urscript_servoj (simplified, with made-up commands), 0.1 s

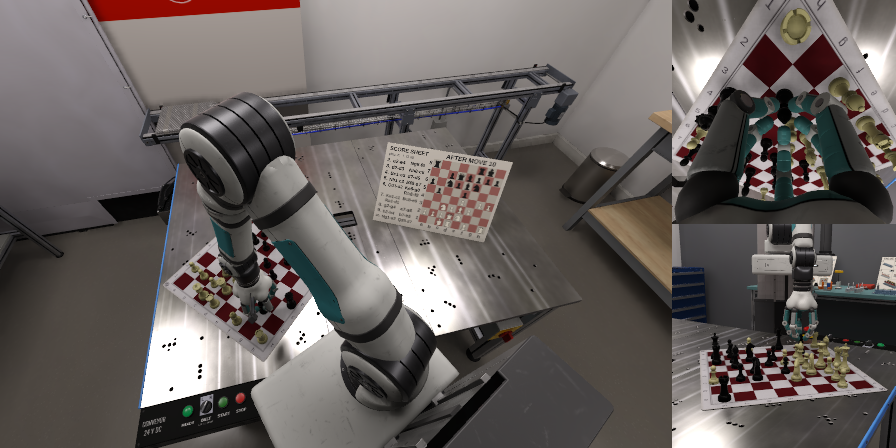R joints -17 36 128 0 16 5, 431 116 64, 0 0 -100, 98 22 0, 28, tips 0 -22 146, 21 -7 147, 13 18 147, -13 18 147, -21 -7 147. Torso joints 762. Base. Camera 4 144 902, 50 -36 -78, -58 -81 0
servoj([-0.3032, 0.6203, 2.2375, -0.0064, 0.2863, 0.0875])
rq_move(209)
set_thumb([0.000, -0.022, 0.146])
set_index([0.021, -0.007, 0.147])
set_middle([0.013, 0.018, 0.147])
set_ring([-0.013, 0.018, 0.147])
set_little([-0.021, -0.007, 0.147])
set_torso([0.762])
set_base([0.000, 0.000, 0.0000])

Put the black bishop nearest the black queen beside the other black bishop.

servoj([-0.3037, 0.6506, 2.2324, -0.0072, 0.2582, 0.0888])
rq_move(225)
set_thumb([0.000, -0.018, 0.146])
set_index([0.016, -0.005, 0.147])
set_middle([0.010, 0.014, 0.147])
set_ring([-0.010, 0.013, 0.147])
set_little([-0.016, -0.006, 0.147])
set_base([0.000, 0.000, -0.0002])
